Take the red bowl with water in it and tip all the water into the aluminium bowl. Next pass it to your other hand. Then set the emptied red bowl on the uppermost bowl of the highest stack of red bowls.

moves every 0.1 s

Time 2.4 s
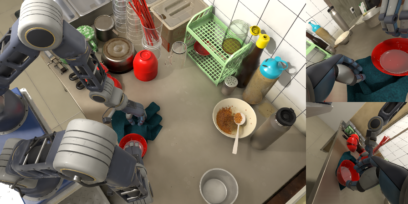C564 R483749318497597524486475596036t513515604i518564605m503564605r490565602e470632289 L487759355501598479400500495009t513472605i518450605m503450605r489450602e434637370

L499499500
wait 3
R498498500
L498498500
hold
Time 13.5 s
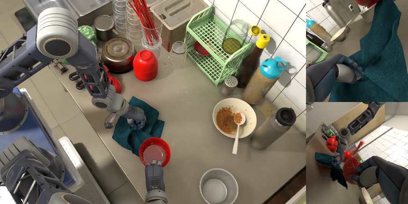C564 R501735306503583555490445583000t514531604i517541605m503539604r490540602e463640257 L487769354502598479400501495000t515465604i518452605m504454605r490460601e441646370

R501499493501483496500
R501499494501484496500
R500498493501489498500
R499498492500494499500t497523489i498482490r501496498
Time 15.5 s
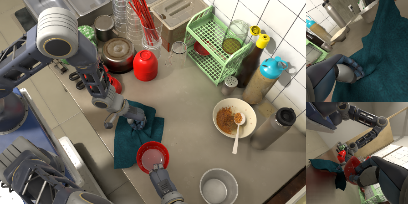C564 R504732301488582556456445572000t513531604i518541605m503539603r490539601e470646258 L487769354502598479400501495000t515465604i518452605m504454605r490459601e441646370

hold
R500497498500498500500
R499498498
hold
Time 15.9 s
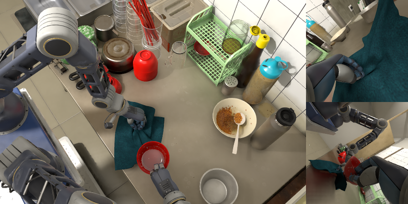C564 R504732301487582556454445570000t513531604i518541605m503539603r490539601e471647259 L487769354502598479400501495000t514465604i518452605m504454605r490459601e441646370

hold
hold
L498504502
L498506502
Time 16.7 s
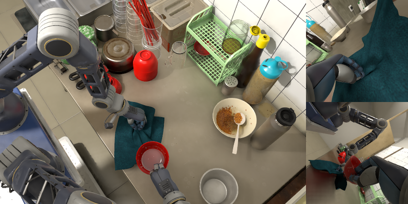C564 R504731301487582555455446571000t513531604i517541605m503539603r490540602e470647259 L487770354502598479400501495000t515466604i518453605m504455604r490460601e442646370

R498491495498503500500
R498490495498504500500i498481489r500497498
R499490495498504500500
R499491495498503500500
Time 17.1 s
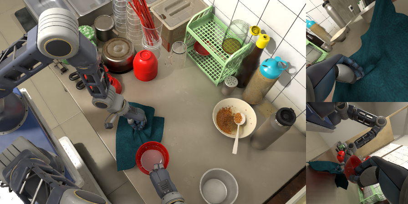C564 R504728300490584554459447574000t512531604i518541605m503539603r490541602e468644259 L487770354502598479400501495000t515465604i518453605m504455604r490460601e442646370

hold
hold
hold
hold
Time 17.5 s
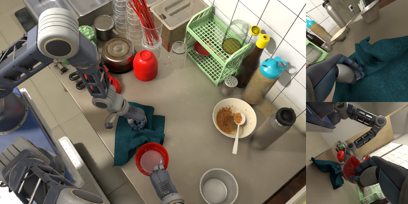C564 R504727299491584553459448575000t512530604i518540604m503539603r489541602e467642259 L487770355502598479400501495000t514466604i518452606m504455604r490460601e442646370

hold
hold
hold
hold
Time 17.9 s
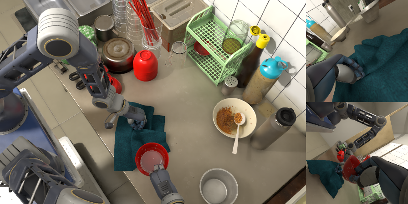C564 R504727299490584553459448575000t512530604i518540604m503539603r489541602e467642259 L487770355502598479400501495000t514466604i518452606m504455604r490460601e442646370

hold
hold
hold
R501499499500504500500t499523489i498482490 L497503502500501501500
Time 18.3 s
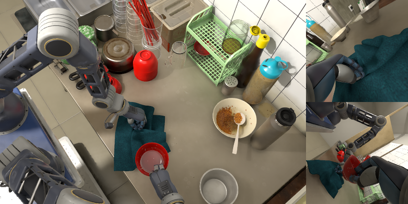C564 R504727299491584553460448575000t512530604i518540604m503539603r489541602e467642259 L487770355502598479400501495000t514466604i518452606m504455604r490460601e442646370

R502500499500508501500 L497502503500503501500
R503501499500511502500 L497502503500505501500
R504502499499513502500 L498502503500507500500
R505502500499515502500 L498502504500508500500r500499501
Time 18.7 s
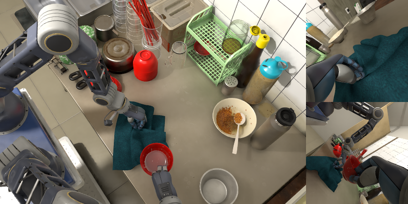C564 R506729299497585553475448581000t512530604i517540604m503539603r489541602e465641258 L487770356500598479400501503000t514466604i518452606m504455604r490460601e441646373

R506502500499517502500 L499503505500507500500t499502500m500499501
R506502501499518502500 L499503505500507501500
R506502501499518502500 L499502505500507501500
R507502502499518502500 L499502504500508500500
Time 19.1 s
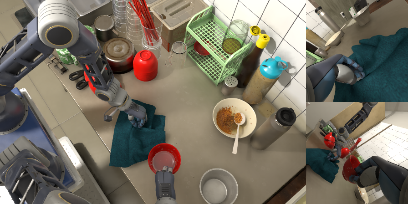C564 R510730299508585551499449586000t512530604i517540604m503539603r489541602e461639257 L487770357497598480401500514000t514467604i518452606m504455604r490461601e440647379

R507502502499518502500 L499502504500508500500
R507502503499518502500 L499502505500507500500
R507502503499518502500 L499502505500507500500
R507502503499518502500 L499502504500507501500
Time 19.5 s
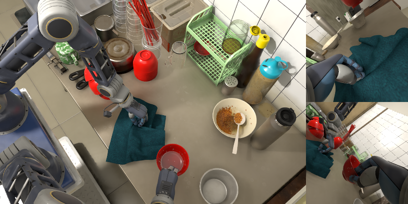C564 R514731300518587546523450584000t512530604i517540604m503539603r489541602e458636258 L487770359495598480403500524000t514467604i518452606m504456604r490461601e438648385

R507502504499518502500 L499502505500507501500e497507516
R508502505499518502500 L499502505499507500500e497507517
R508502505499518502500 L499502505499507500500e496508519
R508502505499517502500 L499502505500508500500e495509521
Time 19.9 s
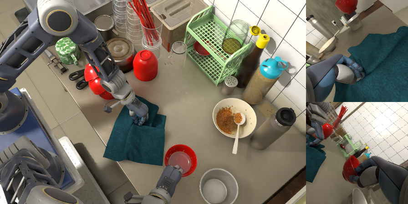C564 R518733302527588539546453575000t512530604i517540604m503539603r489541602e456634259 L488770360493598480406501534000t514467604i518452606m504455604r490461601e437650392

R509502506499517502500 L499502505500507500500e494510522
R510502507499518502500 L499502504500506500500
R509502507499518502500e504494516 L499502503500505501500
R509502507499518502500e511491533 L499502503
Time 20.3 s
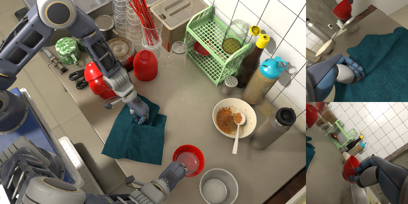C564 R522734305532590530565456561000t512530604i517540604m503539603r489541602e457632263 L488770362491598481409500542000t514467603i518452606m504455604r490461601e434653400

R510502506499518502500e516489549
R512501506499518502500e515491552
R512501506499517501500e511494547
R510501506499515501500e507496538
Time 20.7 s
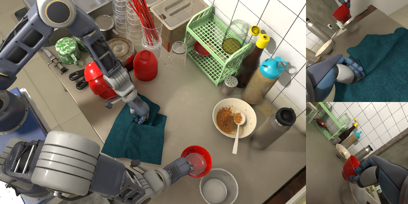C564 R528736307536591520580459544000t512530604i517540604m503539603r489541602e463628282 L488770362491598481409500542000t514467604i518452606m504455604r490461601e433654401

R508500505499513501500e505497530
R506500504499510501500e503498522
R504500503499507501500e502499515
Re501500508
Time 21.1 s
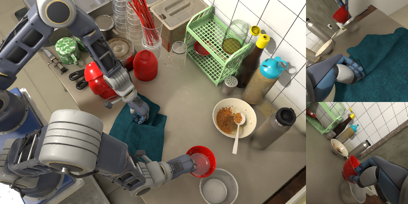C564 R530736309536592514586461533000t512530604i517540604m503539603r489541602e464628292 L488770362491598481409500542000t514467604i518452606m504455604r490461601e433654401

R500499500
hold
hold
R500498498504501502500t500524489i498482489m501496499r501497499e500500500 L499502504
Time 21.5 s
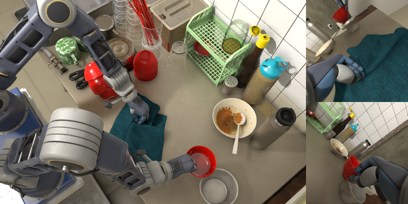C564 R530736309536592515586461533000t512530604i517540604m503539603r489541602e464627293 L488770362491598481409500542000t514467604i518452606m504455604r490461601e433654401

R501497497508501505500e500501498 L499502507
R503496496512500507500 L500502510
R504495494515500509500r500495498 L500502512r499498501
R504495493516500511500 L500502512
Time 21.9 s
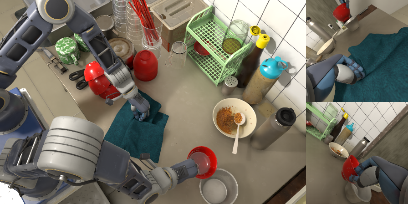C564 R532735307525591532591466525000t512530604i518540604m503539604r489542602e464628289 L489770366491598481409500542000t514467604i518452606m504455604r490461601e431656406

R504495493515500512500 L500501511501500500500
R505496492514500512500 L499494506e498494497
R506496491514500512500 L498485503e498483487
R506496491515500512500e504509478 L499473501e495473481
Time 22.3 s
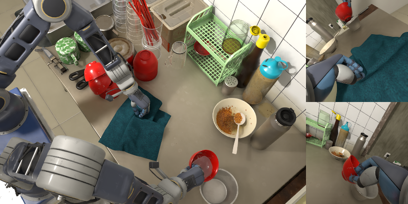C564 R534734305509586550596478520000t512530604i518540604m503539604r489541602e465630281 L489766368491598481409500542002t513468604i518452606m504454605r489459602e430653405

R507495491515500512500e505511480 L498464501500500499500e489468479
R508496490514500513500e507512484 L497459503500499496500t499503501i500498500m499496501r500492500
R508497490514499513500 L496457505500499492500r500491500
R507496491514499513500 L495456508500499489500m500497500
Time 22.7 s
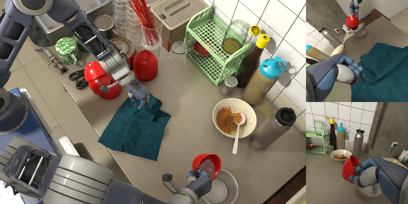C564 R537732301493574567598493518000t512530604i518540604m503539604r489541602e467635273 L488748370499598481409507541007t512470605i518451605m503451606r489452602e422640400

R507496490514499513500 L493456510500498488500
R507496490513499513500 L492457512500498488500t500501500
R508496490513499513500 L492458513501498488500
R509497490514498513500 L491459515501498488500
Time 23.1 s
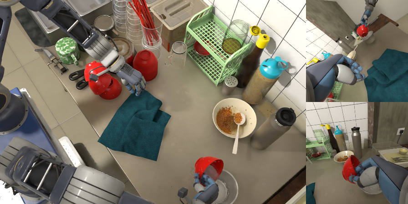C564 R540730298479557580598508519000t512530604i518540604m503539604r489541602e472642270 L486730375517597483411523539008t512471605i518450606m504450605r489450602e407628397

R509498489514498513500 L491460518500498487500
R508499489514498513500 L490461520500499487500
R508499490514498513500 L489463521501499487500
R509500489514498512500t501524489i498482490m501496497r502495498 L489463522501498488500
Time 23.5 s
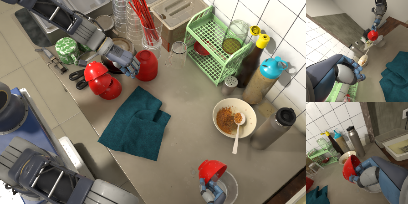C564 R544729294467534588594523526000t512530604i518540604m503539604r489541602e479652265 L483714384536592484416539537008t512471605i518450606m504450605r489450602e395620391

R509500489514499512500 L488464523500498488500
R509500488514499512500 L488464524500498487500
R509500489514498512500 L488464524500498487500
R509500489515498512500 L489464524500499487500
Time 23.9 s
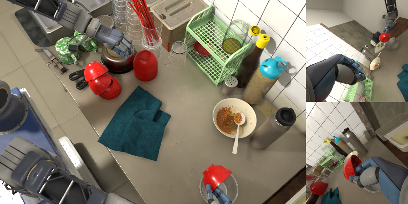C564 R548729289461509592588533534000t513530604i517540604m503539603r490540602e483666260 L478698394552584486423554535008t512471605i518450606m504450605r489450602e386616385

R509501490515498512500 L489465523500499488500
R509502489514499512500 L490469521501498489500
R508502489513500511500 L491474517501498491500
R506502491511500509500 L493481513500499493500
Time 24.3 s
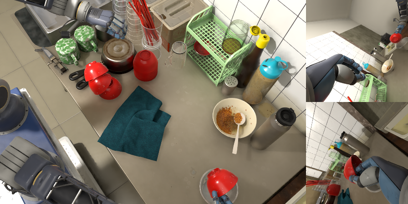C564 R552729284460484590581540543000t513530604i517540604m503539603r490540602e487680256 L475686403564576488431564534008t512471605i518450606m504450605r489450602e381614382

R504502495508500506500 L495487509500500495500
R502501497504500503500 L497493504500500497500
R500499499502500501500
hold
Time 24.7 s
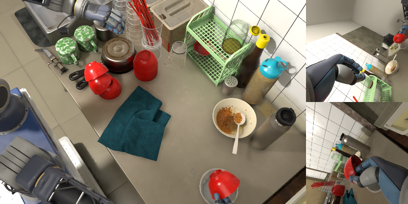C564 R553730283461477589579541545000t513530604i517540604m503539603r490540602e487686255 L475683404567573488433567534008t512471605i518450606m504450605r489450602e381614381

R499499500 L499499500
Li500499500
Lt500507501i500490501m500496501r500499500
Lt500526501i500470499m499480501r500489502
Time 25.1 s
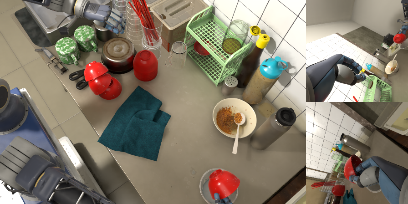C564 R553730283461477589579541545000t513530604i517540604m503539603r490540602e487687255 L475683404567573488433567534017t512475605i518444606m504448606r489449602e381614381

Lt498544495i500454492m499458496r499468500
Lt500546488i500453484m500450488r500454493
Lt500534486m500460485r501453484
Lt500520487i500485490
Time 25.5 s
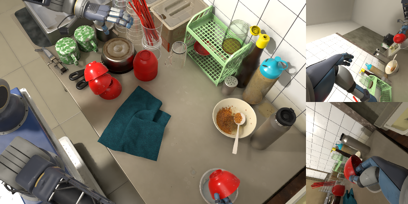C564 R553730283461477589579541545000t513530604i517540604m503539603r490540602e487687255 L475683404567573488433567534081t512525595i518393592m503394595r489398594e381614381

Lt501509492
Lr500495497
R498497501 Lr500498499
R496490504m501497499r500497498 L500501499
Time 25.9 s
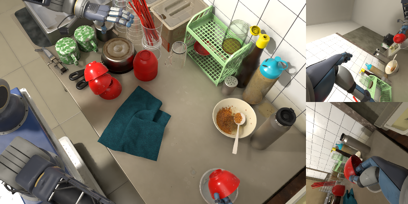C564 R553729284461477589579541545000t513530604i517540604m503539603r490540602e487686255 L475683404567573488433567534081t513531589i518390590m503390591r490389588e381614381

R493481509 L501502499
R489472517 L502503499
R485467525 L503504499
R481467533502500502500m499498499r501498499 L504504499
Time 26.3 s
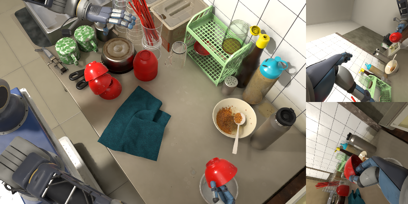C564 R548717292461477589579541545000t513530604i517540604m504539604r489540602e485672258 L476685404567573488433567534081t513531589i518390590m503390591r490389588e381614383

R477470538504500503500 L504504499
R474476542504501503500 L503504499
R473481545504501503500t501524489m500497498 L503504499
R472487546505500504500e493474519 L503504499
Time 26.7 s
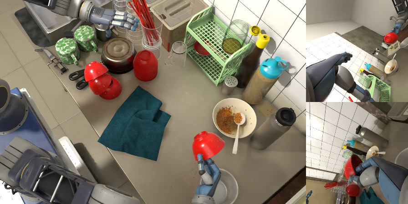C564 R537708310464469588578542547000t513530604i517540604m503539604r490540602e479655263 L478687404567573488433567534081t513531589i518390590m503390591r490389588e383615385

R472491547505500504500 L503504499
R472495547505501503500 L503504499
R471496547505501503500 L504504499
R471497548505500504500 L504505499
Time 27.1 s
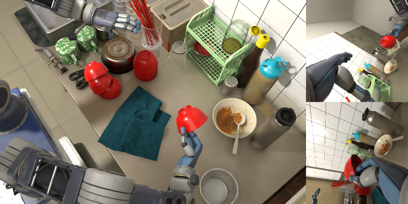C564 R526706331467461586576543549000t513530604i517540604m503539604r490540602e477647271 L480690403567573488433567534081t513531589i518390590m503390591r490389588e384616388

R472497548505500504500 L503504499
R472497548505501503500 L503504499
R471497547505501503500 L504504498
R471497547505500503500 L504504498
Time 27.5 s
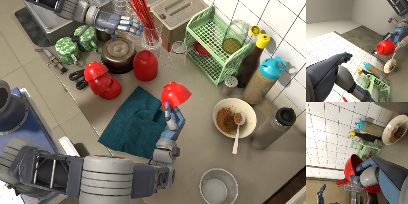C564 R514705351470453583574543552000t513530604i517540604m503539604r490540602e478645278 L482692403567573488433567534081t513531589i518390590m503390591r490389588e385618390

R471497548505500503500 L504504499
R471497548505501504500 L503504499
R471497547504501504500m501496498 L503504499
R471497547504501504500 L503504499
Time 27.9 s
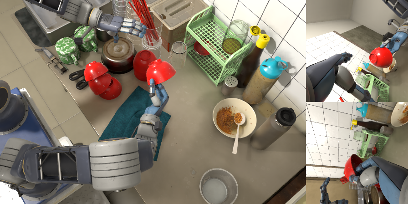C564 R502704371473446580572543554000t513530604i517540604m503539604r490540602e482646287 L484694403567573488433567534081t513531589i518390590m503390591r490389588e387619392

R472497547505501503500 L504504499
R475497542505501503500 L503504498
R479497535504500503500 L503503498
R484498525 L502502499
